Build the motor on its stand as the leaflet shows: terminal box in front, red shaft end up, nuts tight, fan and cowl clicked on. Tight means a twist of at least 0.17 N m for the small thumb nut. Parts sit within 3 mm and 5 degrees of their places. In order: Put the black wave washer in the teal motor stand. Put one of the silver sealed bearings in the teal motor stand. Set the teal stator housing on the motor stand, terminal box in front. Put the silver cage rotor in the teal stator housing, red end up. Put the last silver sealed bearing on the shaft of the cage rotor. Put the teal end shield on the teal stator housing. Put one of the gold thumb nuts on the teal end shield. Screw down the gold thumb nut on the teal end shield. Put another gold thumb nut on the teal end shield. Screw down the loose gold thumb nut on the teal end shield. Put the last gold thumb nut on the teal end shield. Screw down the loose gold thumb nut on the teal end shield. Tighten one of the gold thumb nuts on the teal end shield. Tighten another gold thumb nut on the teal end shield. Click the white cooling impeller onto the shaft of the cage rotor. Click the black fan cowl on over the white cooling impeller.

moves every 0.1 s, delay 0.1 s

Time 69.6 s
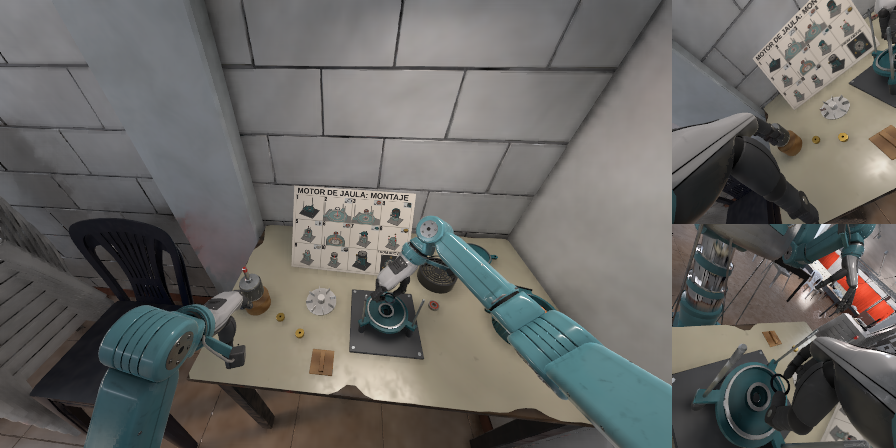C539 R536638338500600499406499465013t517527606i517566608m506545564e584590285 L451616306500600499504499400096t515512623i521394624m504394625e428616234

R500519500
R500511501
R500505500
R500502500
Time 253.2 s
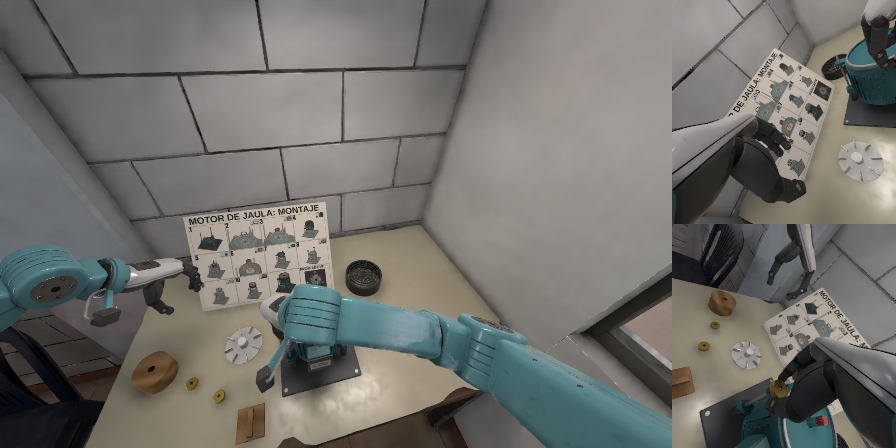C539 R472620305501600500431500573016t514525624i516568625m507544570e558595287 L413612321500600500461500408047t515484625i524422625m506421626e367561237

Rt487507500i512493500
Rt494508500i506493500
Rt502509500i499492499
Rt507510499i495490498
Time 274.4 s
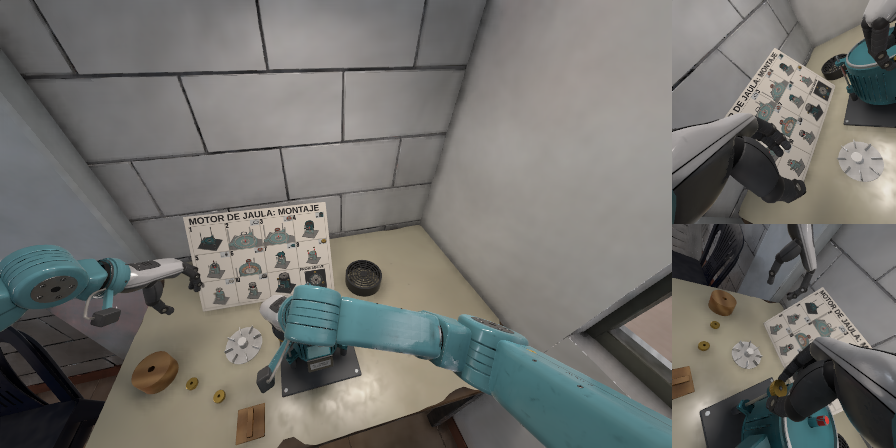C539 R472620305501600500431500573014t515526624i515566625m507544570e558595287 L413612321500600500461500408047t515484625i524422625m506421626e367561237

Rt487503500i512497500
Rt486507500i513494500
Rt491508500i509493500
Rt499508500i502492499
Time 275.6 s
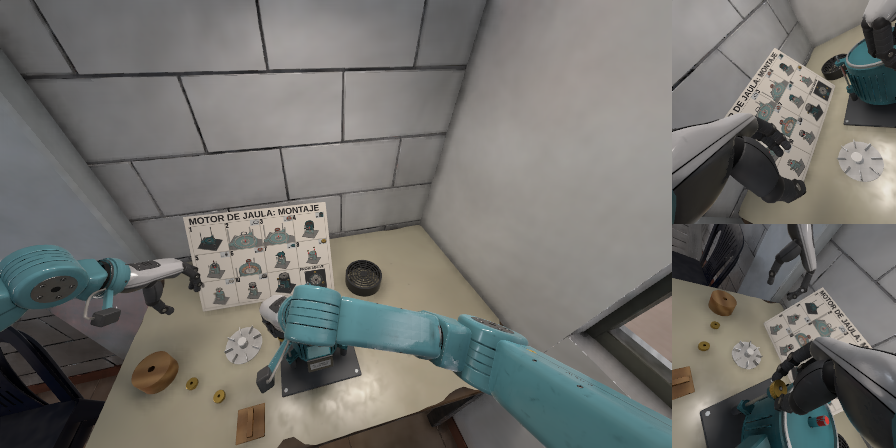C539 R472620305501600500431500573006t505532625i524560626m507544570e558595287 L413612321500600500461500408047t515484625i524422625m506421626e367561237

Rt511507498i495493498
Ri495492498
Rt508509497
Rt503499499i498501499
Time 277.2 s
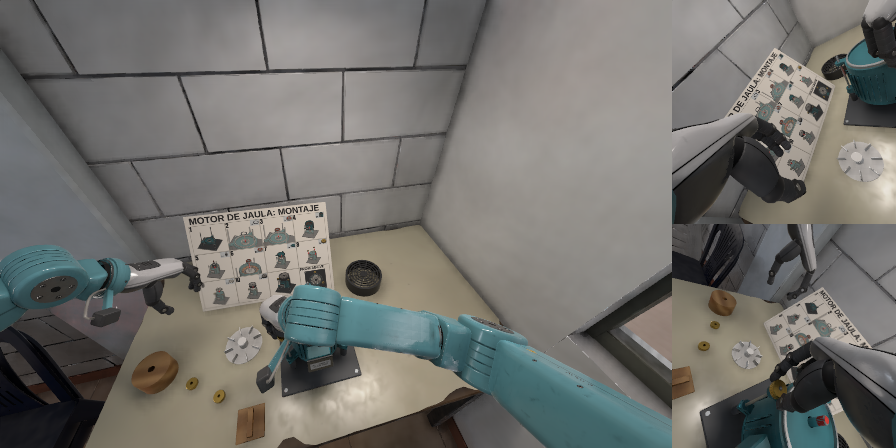C539 R472620305501600500431500573002t502534625i528558626m507544570e558595287 L413612321500600500461500408047t515484625i524422625m506421626e367561237

Rt509505499i495495497
Rt510505498i494495497
Rt511506498i494495497
Rt511507498i494494498
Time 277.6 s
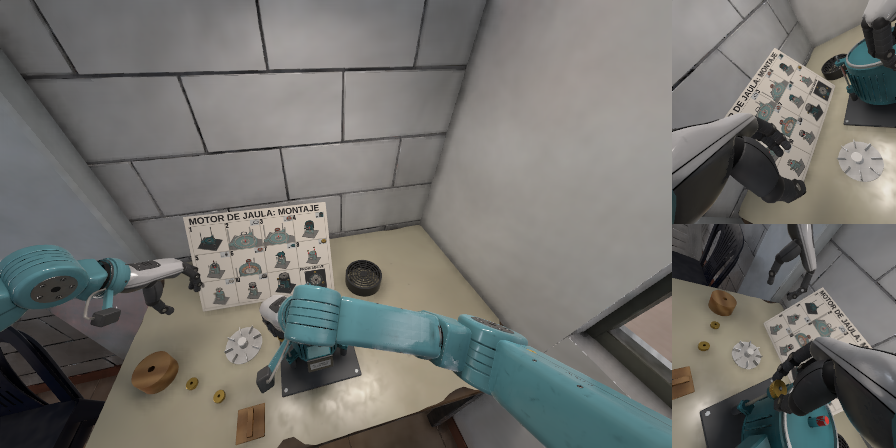C539 R472620305501600500431500573006t506531624i523561626m507544570e558595287 L413612321500600500461500408047t515484625i524422625m506421626e367561237

Rt511508498i495493498
Ri496492498
Rt504500500i497500500
Rt501497499i498503499
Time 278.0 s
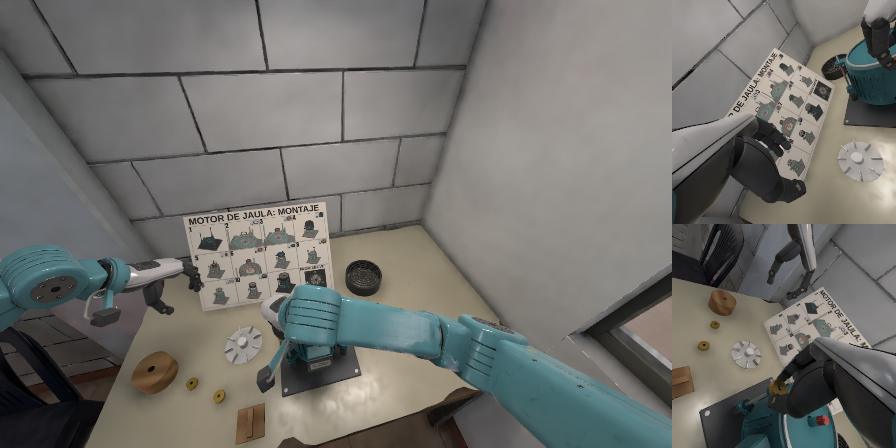C539 R472620305501600500431500573010t514529625i516564626m507544570e558595287 L413612321500600500461500408047t515484625i524422625m506421626e367561237

Rt501495499i500504499
Rt498497500i503503500
Rt492499500i509501500
Rt486504500i512496500
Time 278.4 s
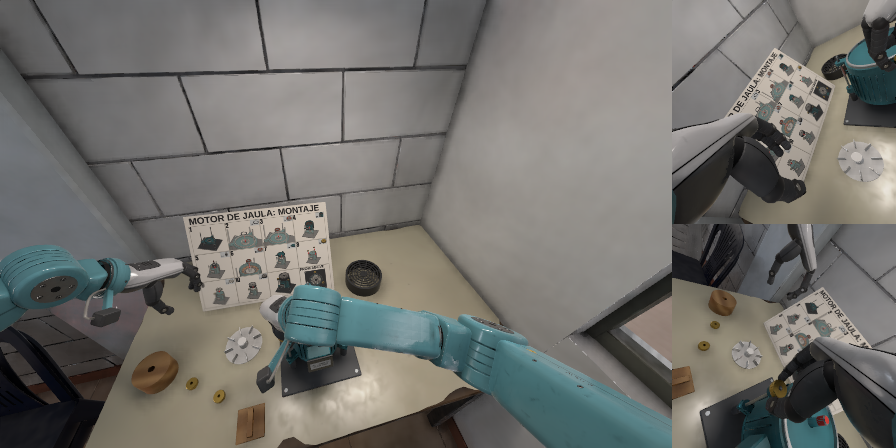C539 R472620305501600500431500573016t514525624i517568626m507544570e558595287 L413612321500600500461500408047t515484625i524422625m506421626e367561237

Rt486507500i512493500
Rt492508500i507493500
Rt500509500i500492499
Rt507510499i496490498
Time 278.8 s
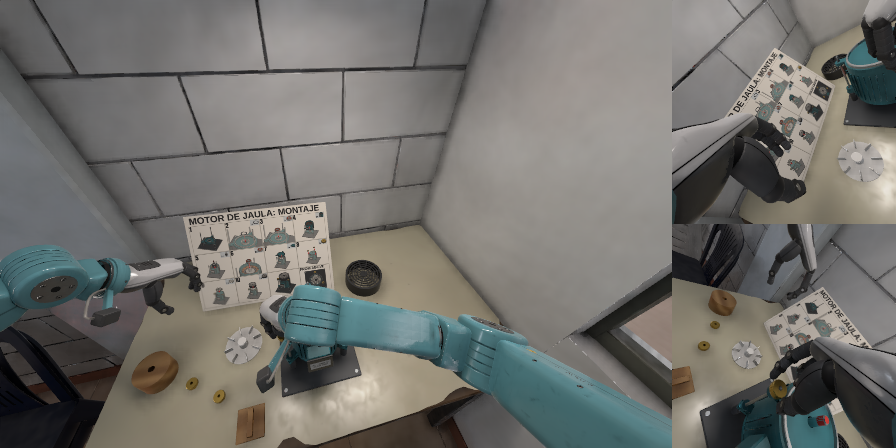C539 R472620305501600500431500573006t499531625i530561626m507544570e558595287 L413612321500600500461500408047t515484625i524422625m506421626e367561237

Rt508510499i495490498
Rt508506499i496494498
hold
Ri496494498
Rt507505500i496494498
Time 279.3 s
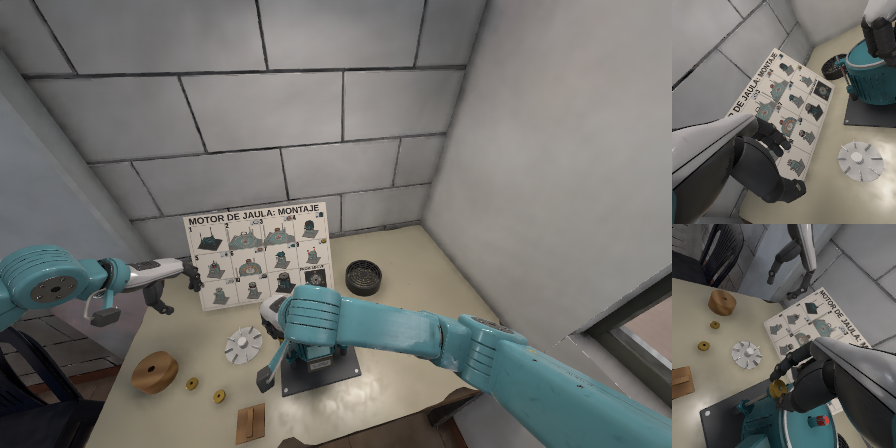C539 R472620305501600500431500573002t503534624i528558625m507544570e558595287 L413612321500600500461500408047t515484625i524422625m506421626e367561237

hold
Rt508506499i496494497
Rt508506499
Ri497494498
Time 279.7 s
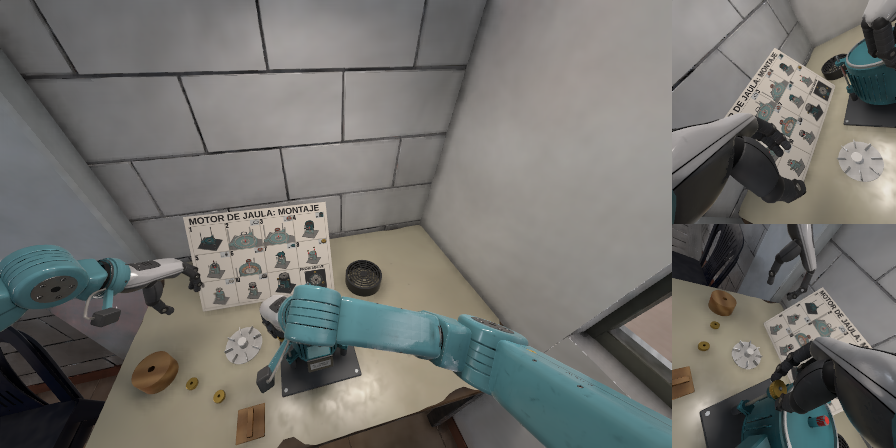C539 R472620305501600500431500573004t503533625i526559626m507544570e558595287 L413612321500600500461500408047t515484625i524422625m506421626e367561237

hold
Rt500499500i501502500
Rt498496500i503504500
Rt497497500
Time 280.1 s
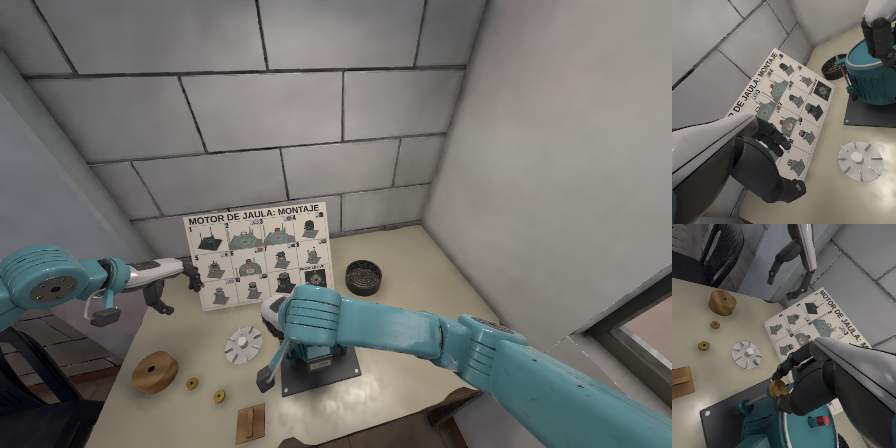C539 R472620305501600500431500573006t505531625i525561626m507544570e558595287 L413612321500600500461500408047t515484625i524422625m506421626e367561237

Rt497499500i503501500
Rt496502500i503498500
Rt496503500i503497500
Rt498504500i502496500
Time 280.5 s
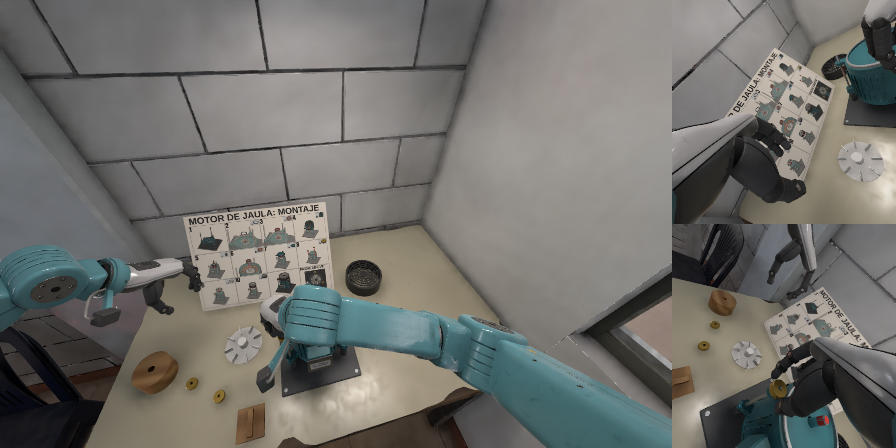C539 R472620305501600500431500573009t501529625i529563626m507544570e558595287 L413612321500600500461500408047t515484625i524422625m506421626e367561237

Rt501505499i499495499
Rt506508499i496492498
Rt508509499i494491498
Rt508506500i495494498
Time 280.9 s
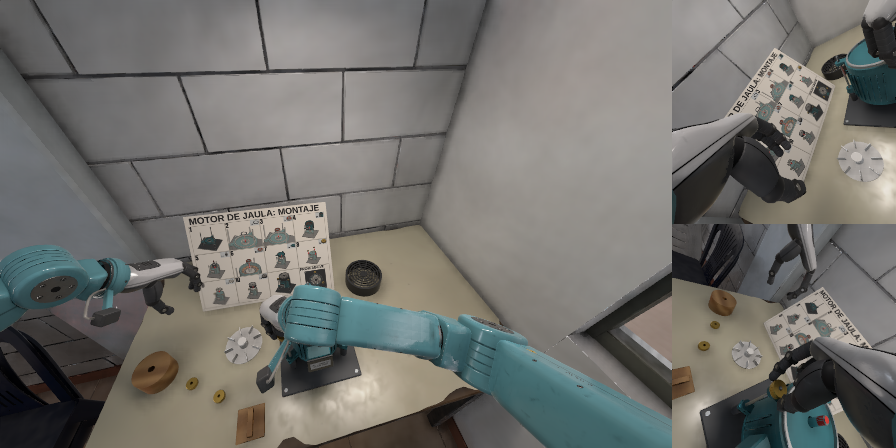C539 R472620305501600500431500573001t501534624i529557625m507544570e558595287 L413612321500600500461500408047t515484625i524422625m506421626e367561237

hold
Rt507505500i497494498
Ri498494498
hold
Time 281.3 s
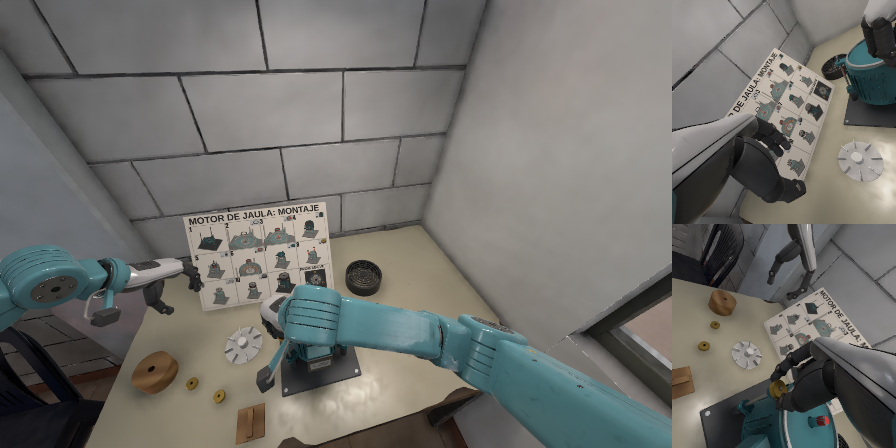C539 R472620305501600500431500573002t502534625i527558625m507544570e558595287 L413612321500600500461500408047t515484625i524422625m506421626e367561237

Ri497494498
hold
hold
hold
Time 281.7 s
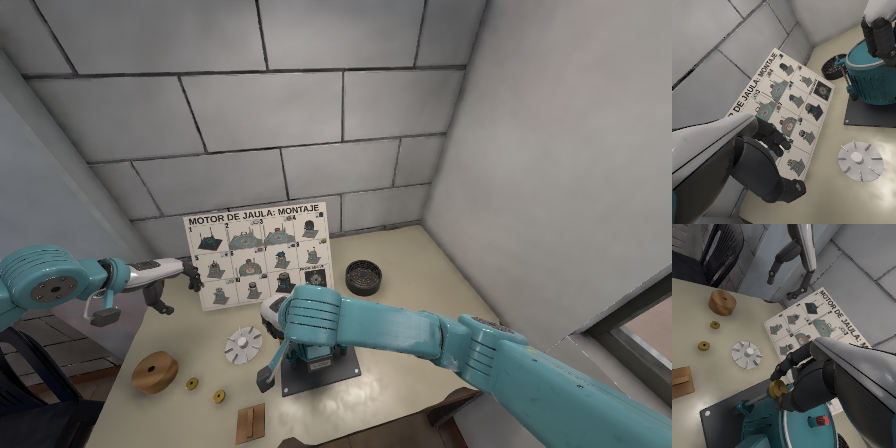C539 R472620305501600500431500573003t503534625i527558626m507544570e558595287 L413612321500600500461500408047t515484625i524422625m506421626e367561237

Rt504508499i498493498
Rt501503499i501497499
Rt497499500i504502500
Rt496497500i503503500
Rt501495500i499506500
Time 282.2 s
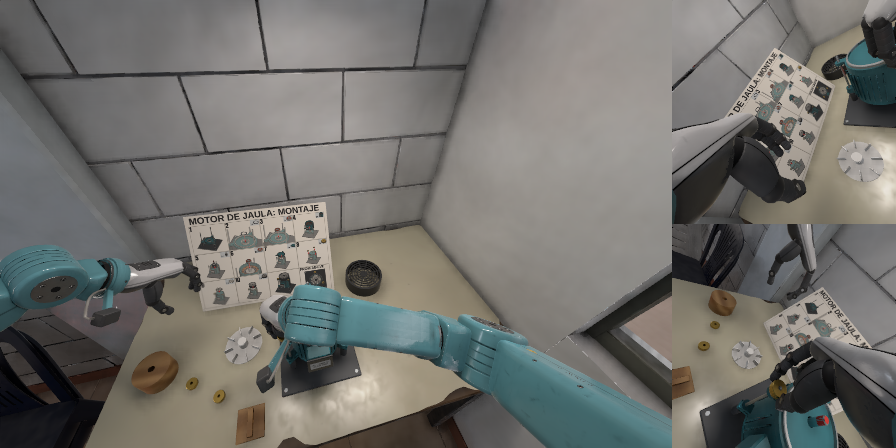C539 R472620305501600500431500573003t502533625i529559626m507544570e558595287 L413612321500600500461500408047t515484625i524422625m506421626e367561237

Rt507493500i492507500
Rt513493500i488507500
Rt512495500i488504500
Rt499501500i501500500m500500501
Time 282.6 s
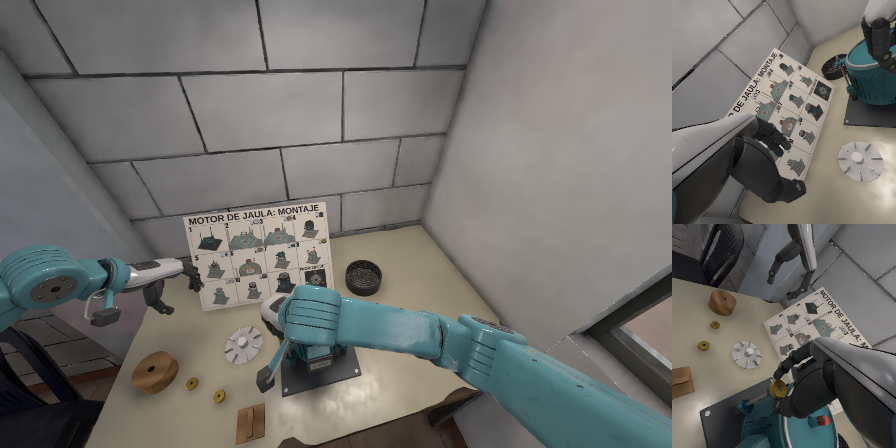C539 R472620305501600500431500573014t507527625i522567626m507544570e558595287 L413612321500600500461500408047t515484625i524422625m506421626e367561237

Rt503500500i497501500m499499504
hold
Rt505499499i497501499
Ri499500500 Lt500503500i499496501m500505498
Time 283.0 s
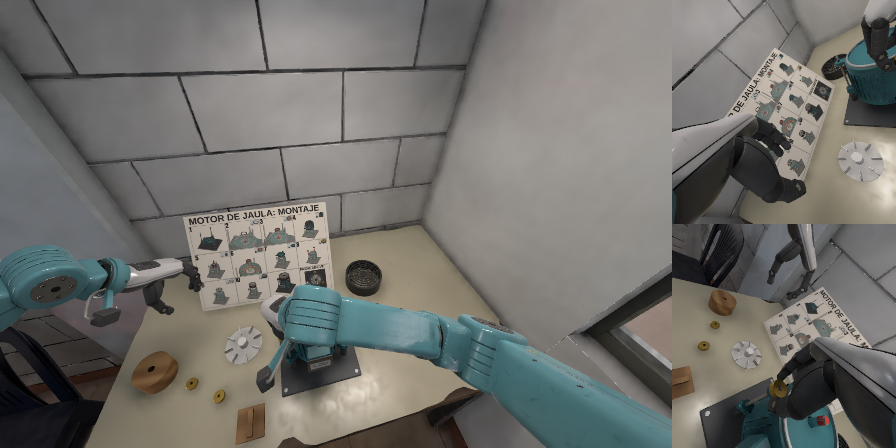C539 R472620305501600500431500573015t513526625i517568626m506543573e558595287 L413612321500600500461500408047t515484625i524422625m506421626e367561237

Ri499500500 Lt500512501i497487502m499521487
Lt500521500i495480500m499529471
Lt500523498i494481498m500526459
Lt500517498i494486497m501515467
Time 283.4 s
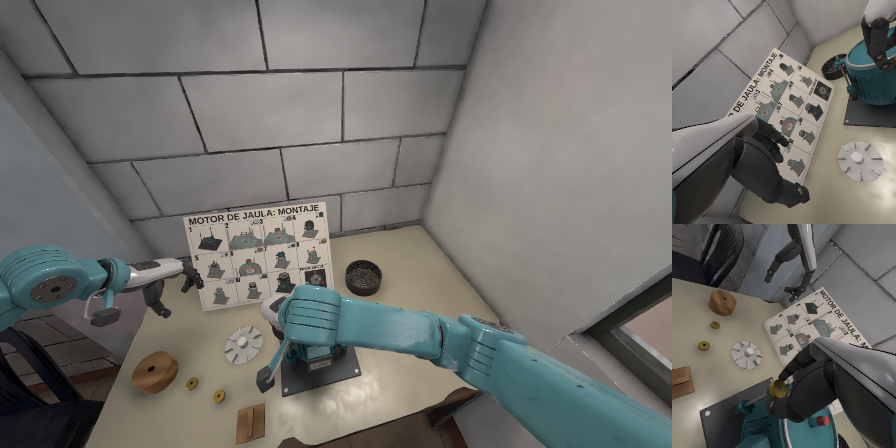C539 R472620305501600500431500573016t515525624i515569626m506543574e558595287 L413612321500600500461500408055t515496626i521409627m505443611e367561237

hold
Lm501502493
Lm500500495
Rt500497500i500503500 L500501499t500498501i500502501m500499496
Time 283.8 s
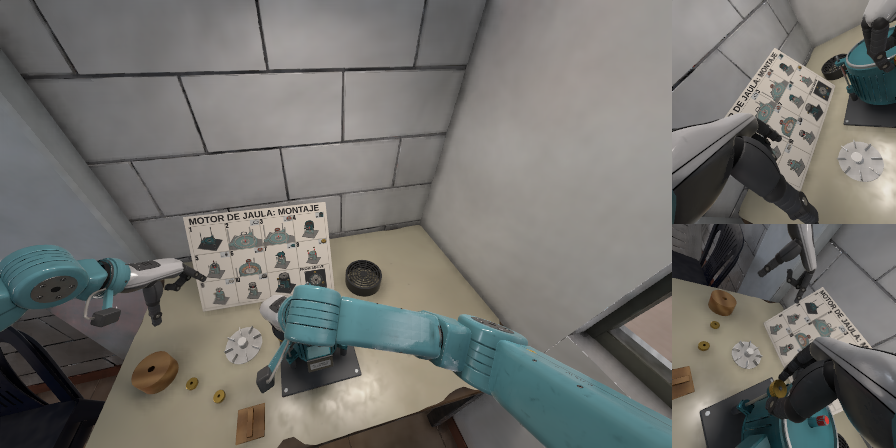C539 R472620305501600500431500573016t515525624i515569626m506543574e558595287 L413612321500600500461500408071t515512623i515395624m506457578e367561237

Rt500495500i500504500 L502504496500501500500t500492501i500507501
Ri500504500 L505509492500502500500t500489501i500511501
R500499500 L510518484500504500500t500487501i500511500
R500498500 L514527476500505500500i500508499
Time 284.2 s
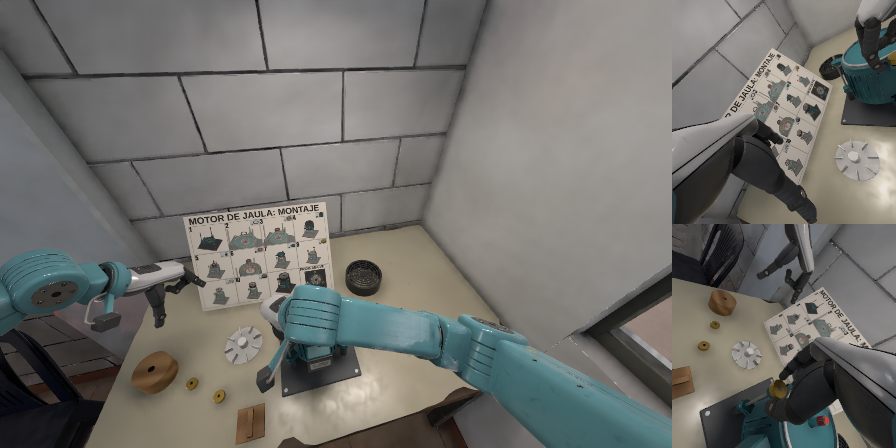C539 R472620305501600500431500573022t515521624i515572626m506543574e558595287 L414614320500600500460500408062t515506624i515403626m506456574e367561236

R500493500 L517533472500506500500i500509500
R500486500 L519536470500507500500t500497498i500512500
R503475501 L520536469500508500500t500492499i500512500
R508467502 L520536468500508500500t500490500i500509500
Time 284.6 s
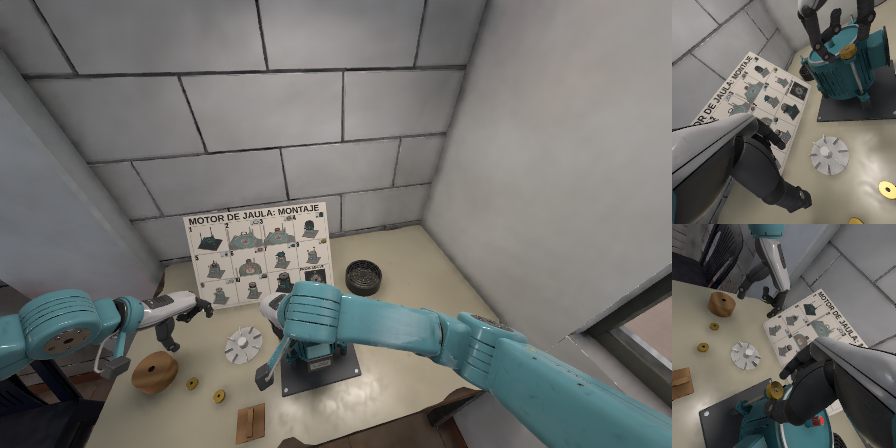C539 R472617305501600500431500573023t515520624i515573626m506543574e558594288 L421627309499600500452500412045t515496625i515416626m506456574e367561232

R521471508 L518535469500507500500t500489500i500505500
R534481515 L517533471500507500500t500499500
R544493520 L514527475500506500500t501496500i501507499m500500498
R548502522 L511521481500504500500t500498500i500501500m500501500
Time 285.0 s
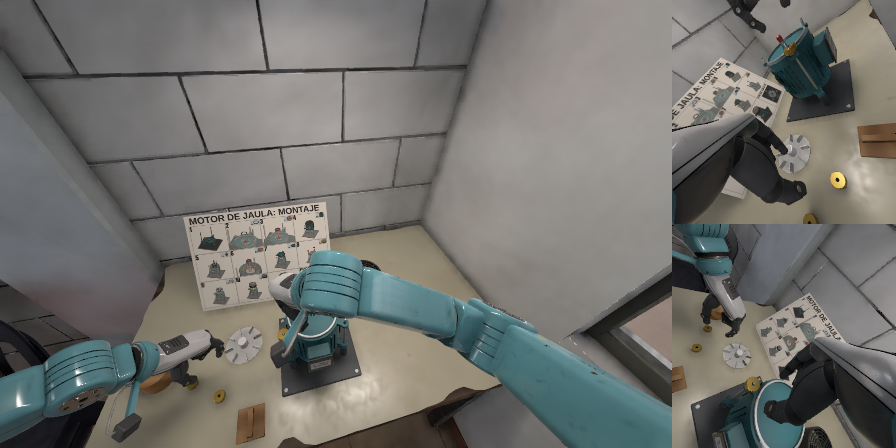C539 R480606309500600500431500573023t515520624i515573626m506543574e563590291 L429642296499600500443500418030t515485624i515425626m506456574e368566228

R550506522 L507515487499503500500t500496500i500499500m500500501
R550506522 L505509492t500498500i500499500m500500501
R551506522e549492486 L502504497500501500500t500497500i500499500
R551507522e547489484 Lt500498500
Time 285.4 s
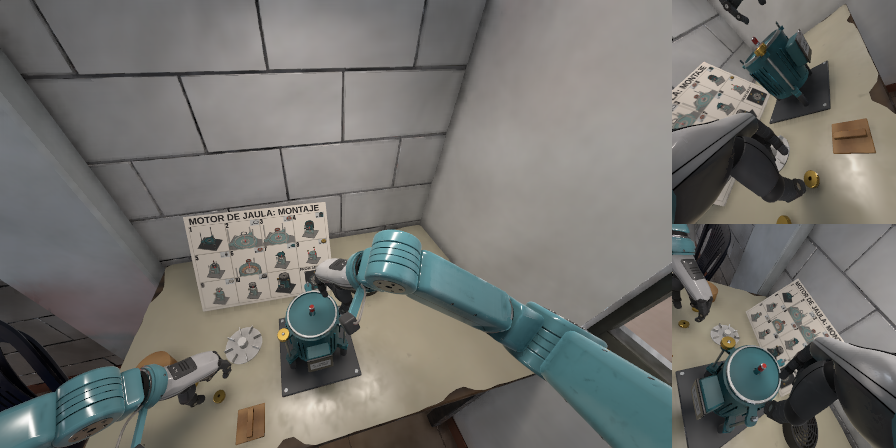C539 R501607318500600500431500572023t515520624i515573626m506543574e583589287 L432648289499600500439500421027t515483624i515426625m506457574e369570226

R551507522
R551507521
R549506521
R546506519
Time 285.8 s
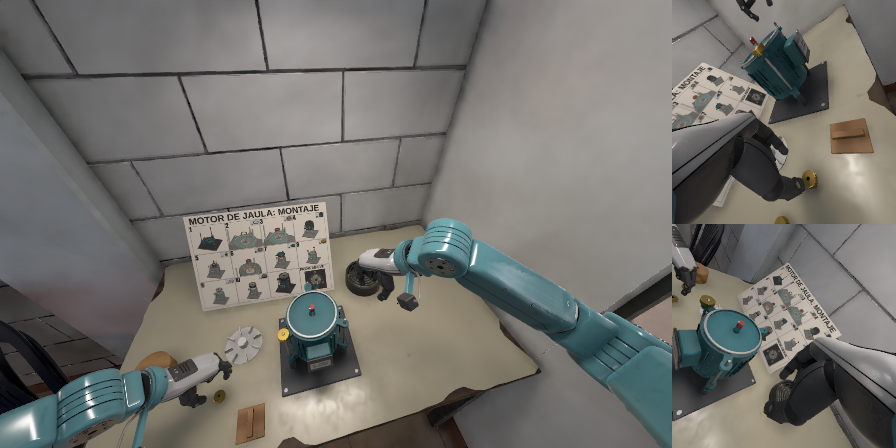C539 R522610327500600500431500572023t515520624i515573626m506543574e602584280 L432649289500600500439500421025t515481625i516426625m506457574e369570226

R538504516500500501500
R531503513
R521502509
R512502506
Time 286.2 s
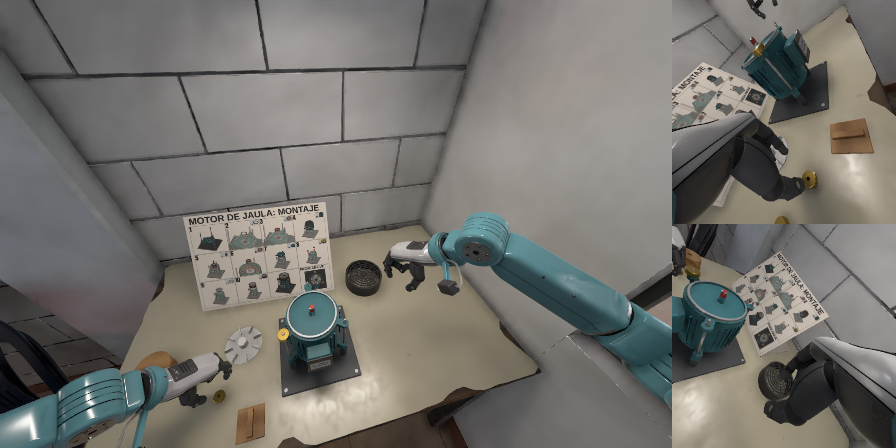C539 R539612334499600500431500572023t515520624i515573626m506543574e612580273 L432649289500600500439500421025t515481625i516426625m506457574e369570226

R506501503
hold
hold
hold
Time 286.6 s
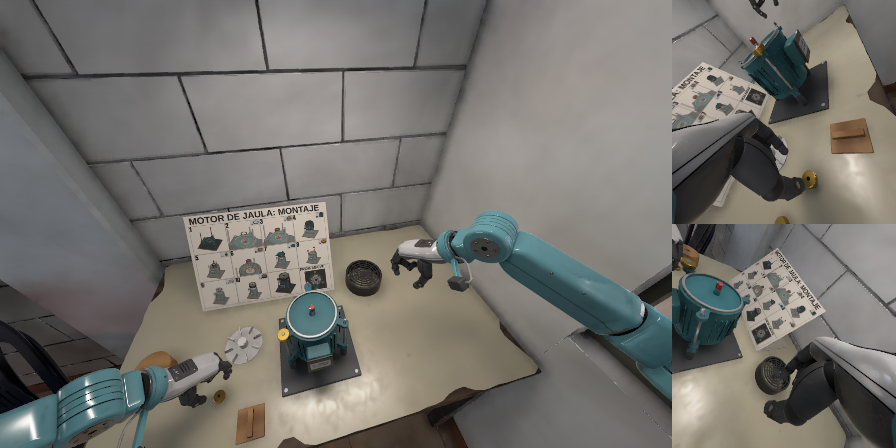C539 R543612336500600500431500572023t515520624i515573626m506543574e613579272 L432649289500600500439500421025t515481625i516426625m506457574e370570226

L499505499
L498511499
L498518498
L497522498
